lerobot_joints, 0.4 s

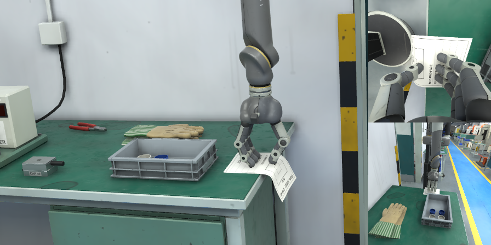R joints -7 63 2 117 46 -3 -37, 461 59 843, 3 -1 -100, 100 0 3, 29, tips 0 -28 176, 30 25 178, 0 25 178, -30 25 178. Torso joints 987. Camera 54 1615 1418, 36 -89 -27, -93 -35 -10
{"j1.pos": -6.9, "j2.pos": 63.1, "j3.pos": 1.7, "j4.pos": 117.5, "j5.pos": 46.2, "j6.pos": -3.3, "j7.pos": -36.7, "grip.pos": 19, "thumb_x.pos": 0.0, "thumb_y.pos": -27.6, "thumb_z.pos": 175.7, "index_x.pos": 30.3, "index_y.pos": 25.4, "index_z.pos": 178.0, "middle_x.pos": 0.0, "middle_y.pos": 24.7, "middle_z.pos": 177.9, "ring_x.pos": -30.3, "ring_y.pos": 25.3, "ring_z.pos": 178.3, "t1.pos": 986.9}

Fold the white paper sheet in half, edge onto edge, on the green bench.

{"j1.pos": 9.9, "j2.pos": 69.4, "j3.pos": 17.1, "j4.pos": 125.8, "j5.pos": 37.0, "j6.pos": -39.3, "j7.pos": -20.7, "grip.pos": 20, "thumb_x.pos": 0.0, "thumb_y.pos": -27.6, "thumb_z.pos": 175.6, "index_x.pos": 30.3, "index_y.pos": 25.4, "index_z.pos": 177.9, "middle_x.pos": 0.0, "middle_y.pos": 27.1, "middle_z.pos": 179.0, "ring_x.pos": -30.3, "ring_y.pos": 25.8, "ring_z.pos": 177.8, "t1.pos": 986.1}
